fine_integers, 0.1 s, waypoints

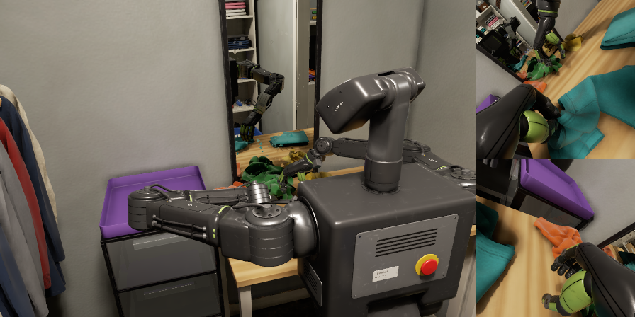R 632 -48 907, 4 8 -100, 50 86 9, 40, tips 15 19 125, 21 74 125, 4 74 125, -13 75 122, -28 77 109. L 435 96 918, 16 -7 -99, -90 41 -17, 0, tips 9 -52 120, 19 -57 126, 3 -59 127, -12 -50 122, -27 -51 109. Base. Camera -518 382 1580, 90 -18 -40, -22 -97 -6
63215,-4768,90654,8083,30115,1306,3995,1468,1924,12493,2128,7408,12511,387,7430,12498,-1255,7460,12153,-2756,7665,10941,43457,9636,91767,-16447,25594,-2245,0,946,-5155,11964,1871,-5703,12575,279,-5859,12681,-1226,-4996,12179,-2735,-5145,10942,0,0,0

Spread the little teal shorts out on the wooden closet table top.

63221,-4755,90655,8266,30041,1297,3989,1455,1932,12405,2125,7413,12509,393,7346,12489,-1255,7462,12151,-2763,7595,10943,43456,9637,91762,-16448,25596,-2236,0,1919,-7220,10820,1978,-3634,11676,452,-4694,12083,-1222,-5012,12169,-2741,-5229,10943,-3,-5,-1
